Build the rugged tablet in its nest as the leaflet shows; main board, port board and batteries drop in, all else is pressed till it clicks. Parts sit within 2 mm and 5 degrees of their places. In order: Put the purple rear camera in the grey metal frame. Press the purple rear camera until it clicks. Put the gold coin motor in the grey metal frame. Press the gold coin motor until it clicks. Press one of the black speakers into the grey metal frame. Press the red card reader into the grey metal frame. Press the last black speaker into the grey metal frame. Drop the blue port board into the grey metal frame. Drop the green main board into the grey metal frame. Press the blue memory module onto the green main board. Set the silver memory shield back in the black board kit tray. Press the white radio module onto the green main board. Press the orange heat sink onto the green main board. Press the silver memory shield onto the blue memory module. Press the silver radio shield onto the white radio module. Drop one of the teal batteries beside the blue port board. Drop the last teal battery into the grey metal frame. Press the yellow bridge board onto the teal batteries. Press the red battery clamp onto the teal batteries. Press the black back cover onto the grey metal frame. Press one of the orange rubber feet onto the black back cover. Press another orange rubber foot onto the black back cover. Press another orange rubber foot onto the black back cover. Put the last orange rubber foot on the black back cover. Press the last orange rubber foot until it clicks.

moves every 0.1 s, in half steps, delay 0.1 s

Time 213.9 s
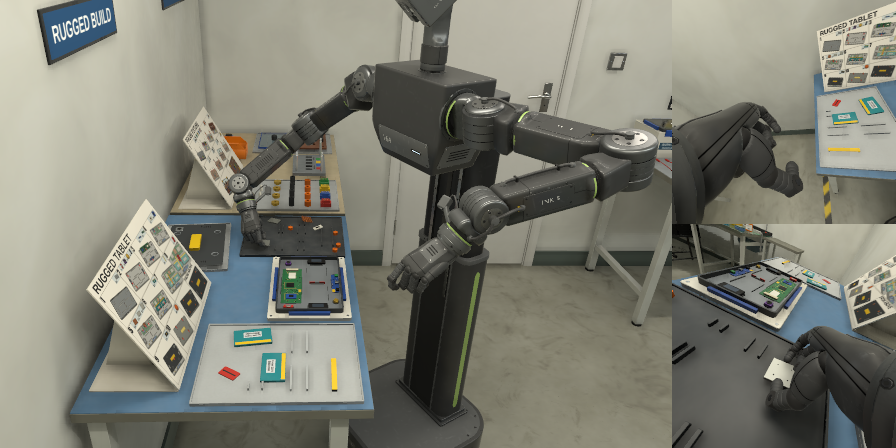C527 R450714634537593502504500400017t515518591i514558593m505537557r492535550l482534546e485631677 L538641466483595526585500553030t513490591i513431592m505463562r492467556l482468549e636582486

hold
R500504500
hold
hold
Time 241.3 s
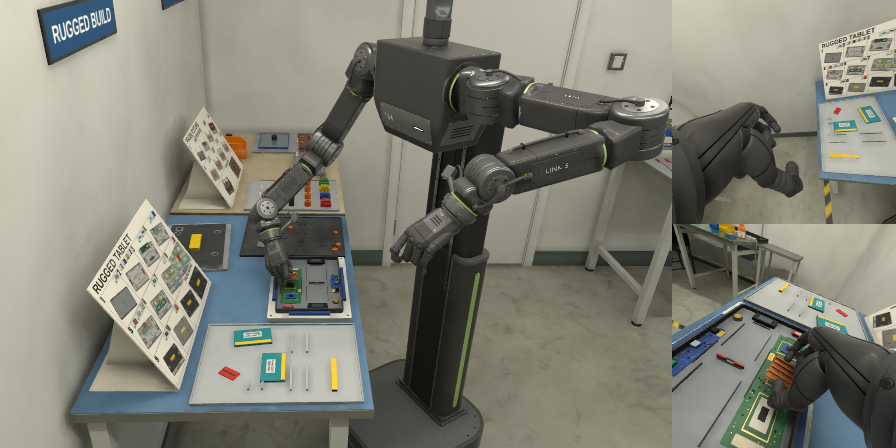C527 R476709573540592502504500400016t513519591i514558592m506537555r492536549l481535544e497638648 L538626466483595526585500553030t513490591i513431592m505463562r492467556l482468549e636567486

Rt501502499i501495499
Rt501501499i500496499m500500501
Rr500499501l501499501
Rm500500502
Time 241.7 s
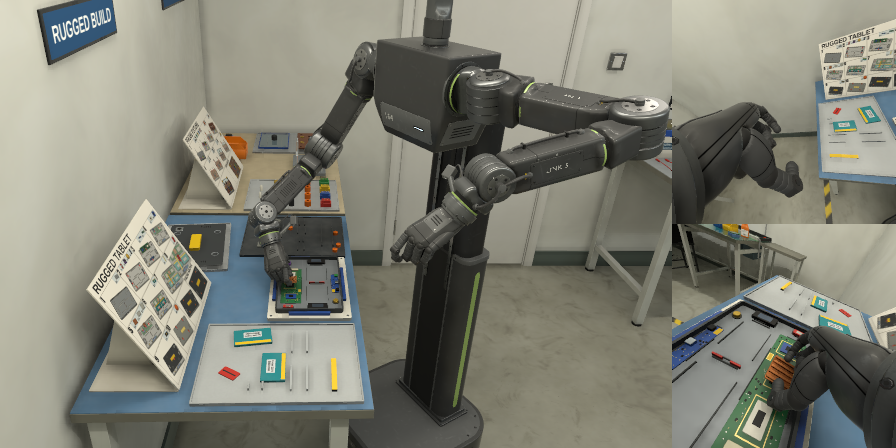C527 R476710573539592502505500400016t514519591i514558592m506537555r492536549l482535544e496638647 L538626466483595526585500553030t513490591i513431592m505463562r492467556l482468549e636567486

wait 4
R503498503
hold
hold
hold
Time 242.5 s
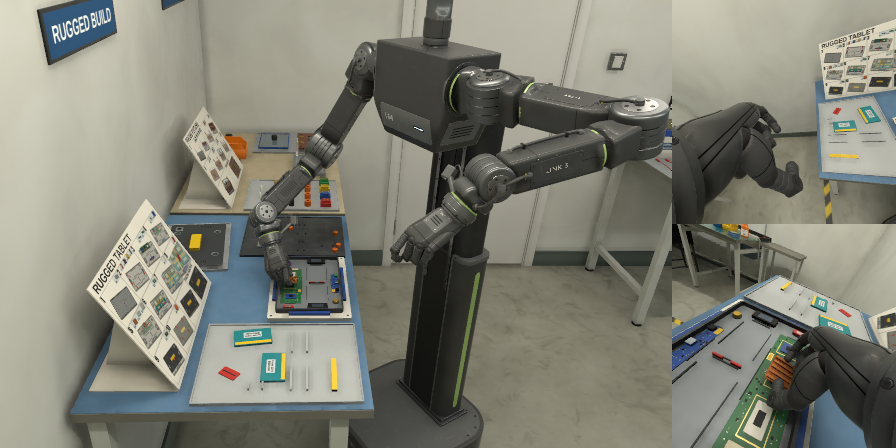C527 R476710573539592502505500400016t514519591i514558592m506537557r492535550l482534545e497638647 L538626466483595526585500553030t513490591i513431592m505463562r492467556l482468549e636567486

hold
R498504504
R495510504
R495514504
R497514503
R500514503
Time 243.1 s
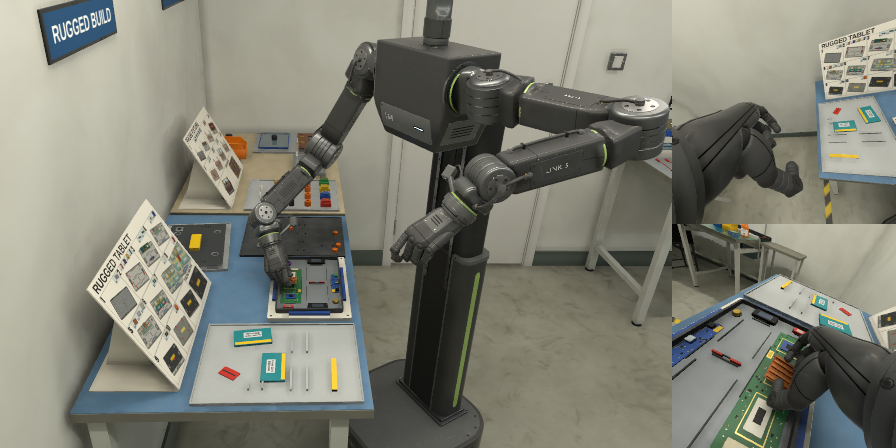C527 R475711573539592502505500400016t514519591i514558592m506537557r492535550l482534545e496638646 L538626466483595526585500553030t513490591i513431592m505463562r492467556l482468549e636567486

R500512503
R500510503
R500508503
hold
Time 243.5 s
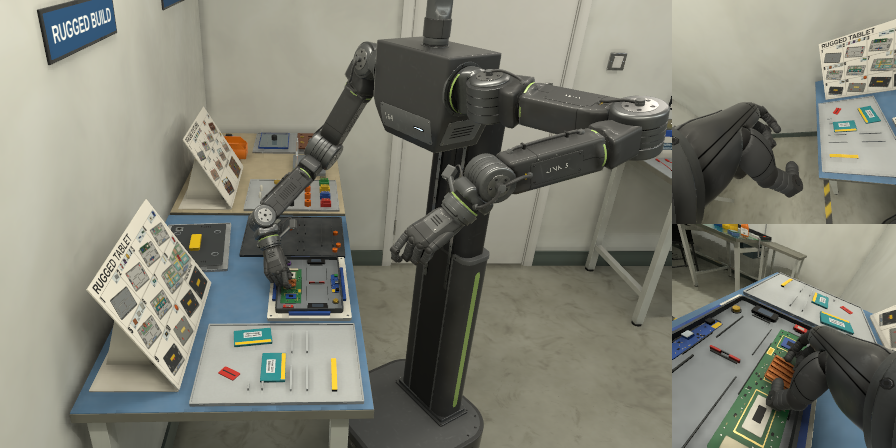C527 R475713573539592502505500400016t515519590i514558592m506537557r492535550l482534545e496638645 L538625466483595526585500553030t513490591i513431592m505463562r492467556l482468549e636567486

R500506503
Rt498502500i501495498r500500501
hold
Rm500500499r500500499
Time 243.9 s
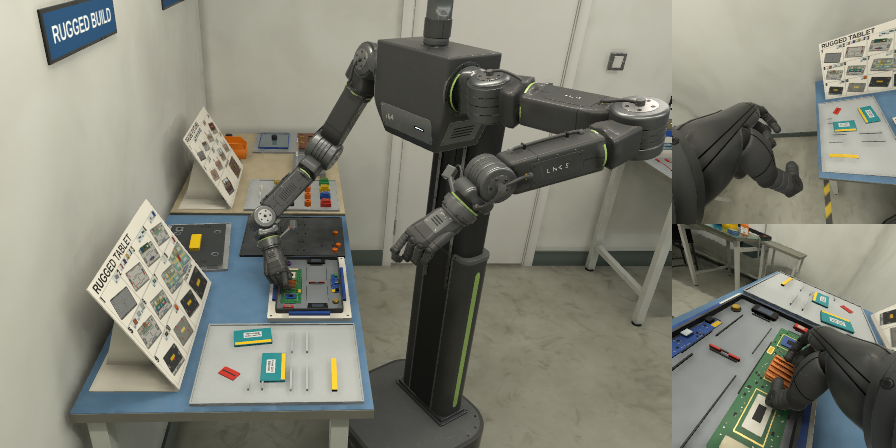C527 R475713573539592502505500400016t515519590i514559593m506537557r492535550l482534545e496638645 L538626466483595526585500553030t513490591i513431592m505463562r492467556l482468549e636567486

Ri501494497
Ri501493497l500500499
Rm500500499r500501499l500501499
R500500503500500500500
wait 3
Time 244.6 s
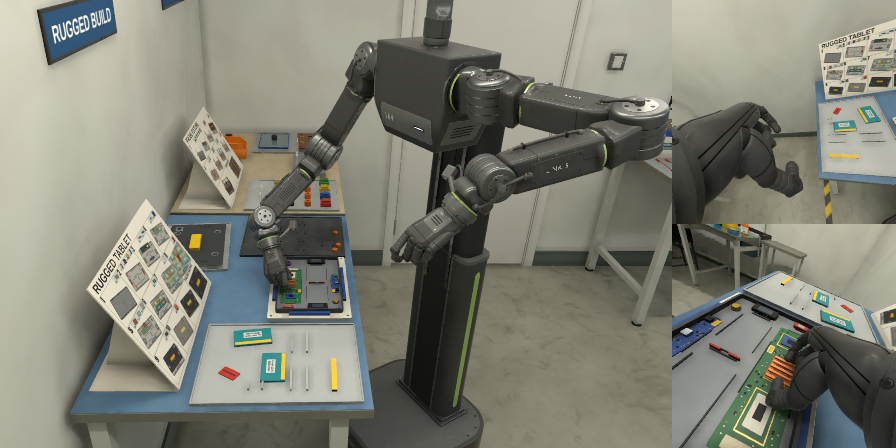C527 R475713573539592503505501400016t515519590i514559593m506537554r492536549l482535544e496638645 L538626466483595526585500553030t513490591i513431592m505463562r492467556l482468549e636567486

Ri501494497m500500499
Rt499501500i500497499
R501500502t500499500i500501500m500500501
Rm500500501
Rt500497500i500502500
Rt500497500i500503500
Rt499494501i499506500
R501498504t498494500i499505499m500500503r500500502l500500501
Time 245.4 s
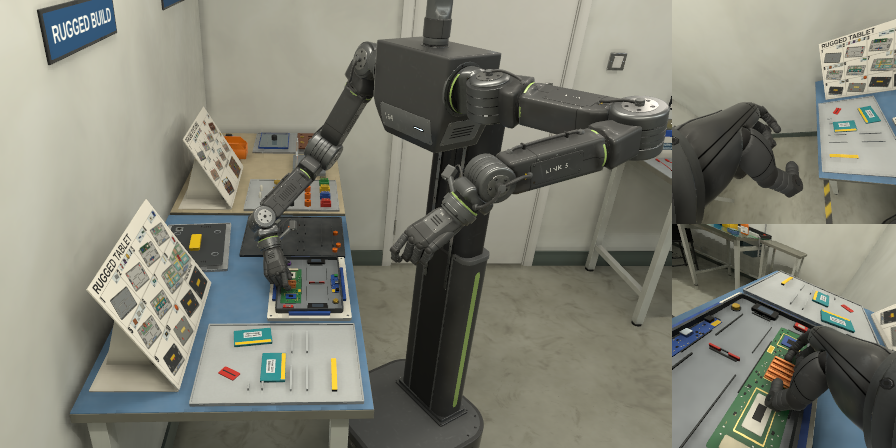C527 R475714573539592503505501400020t516517590i514561593m506537555r492536549l482535544e496638645 L538626466483595526585500553030t513490591i513431592m505463562r492467556l482468549e636567486

Rt498497500m500500505r500501503l500500503
Rt499500500i500501499m500500505r500498505l500498504
Rm500500504
Rt500501500r500499502l500500502
